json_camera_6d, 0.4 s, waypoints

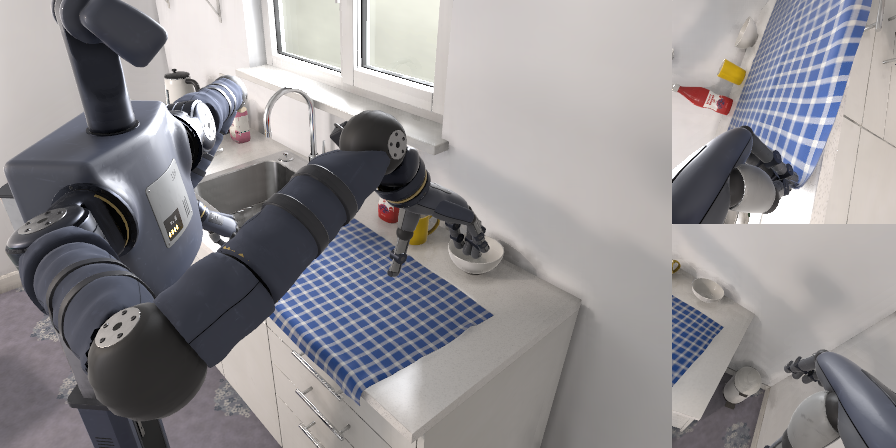R 130 44 722, 3 85 52, 88 -27 40, 96, tips 15 -12 123, 21 106 124, 4 106 125, -13 107 122, -28 104 102. L -311 74 1507, 3 67 74, -100 2 3, 0, tips 12 -47 122, 23 -50 126, 3 -46 124, -12 -47 122, -27 -49 109. Camera 1789, -3 -85 -52
{"right": {"position": [0.130, 0.044, 0.722], "rotation": [-0.481, -0.446, 0.755, 0.876, -0.272, 0.397], "gripper": 0.096, "thumb": [0.015, -0.012, 0.123], "index": [0.021, 0.106, 0.124], "middle": [0.004, 0.106, 0.125], "ring": [-0.013, 0.107, 0.122], "little": [-0.028, 0.104, 0.102]}, "left": {"position": [-0.311, 0.074, 1.507], "rotation": [-0.009, 0.745, -0.667, -0.999, 0.015, 0.031], "gripper": 0.000, "thumb": [0.012, -0.047, 0.122], "index": [0.023, -0.050, 0.126], "middle": [0.003, -0.046, 0.124], "ring": [-0.012, -0.047, 0.122], "little": [-0.027, -0.049, 0.109]}}

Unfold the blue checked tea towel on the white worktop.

{"right": {"position": [0.130, 0.044, 0.722], "rotation": [-0.481, -0.446, 0.755, 0.876, -0.272, 0.398], "gripper": 0.096, "thumb": [0.015, -0.012, 0.123], "index": [0.021, 0.106, 0.124], "middle": [0.004, 0.106, 0.125], "ring": [-0.013, 0.107, 0.122], "little": [-0.028, 0.104, 0.102]}, "left": {"position": [-0.318, 0.081, 1.514], "rotation": [-0.009, 0.746, -0.666, -0.999, 0.014, 0.029], "gripper": 0.000, "thumb": [0.019, -0.074, 0.107], "index": [0.018, -0.029, 0.116], "middle": [0.005, -0.039, 0.120], "ring": [-0.012, -0.047, 0.122], "little": [-0.027, -0.049, 0.109]}}
